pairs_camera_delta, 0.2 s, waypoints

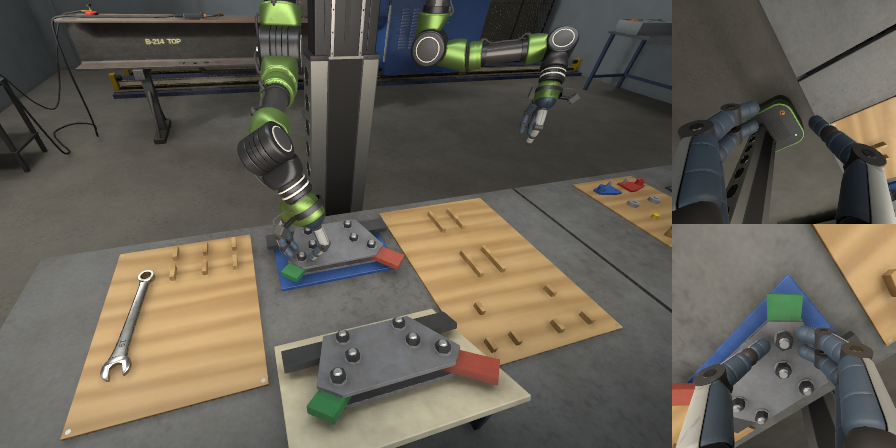R -73 60 681, -8 76 65, -92 -30 24, 29, tips 0 -24 145, 12 22 147, -12 23 147. L 578 -269 951, -4 77 64, -31 60 -74, 55, tips 0 37 146, 12 -35 146, -12 -36 146. Base. Camera 537, 4 -77 -63

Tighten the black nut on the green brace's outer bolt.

R: position x=+1 y=+2 z=+1 rotation rx=+0.5 ry=-12.2 rz=-10.8 grip=-1 thumb thumb_x=+0 thumb_y=-1 thumb_z=+0 index index_x=+0 index_y=+0 index_z=+0 middle middle_x=+0 middle_y=+1 middle_z=+0 | L: position x=+0 y=+0 z=+0 grip=+1 index index_x=+0 index_y=+0 index_z=+0 middle middle_x=+0 middle_y=+0 middle_z=+0 | base forward=+0 left=+0 turn_left=+0.0
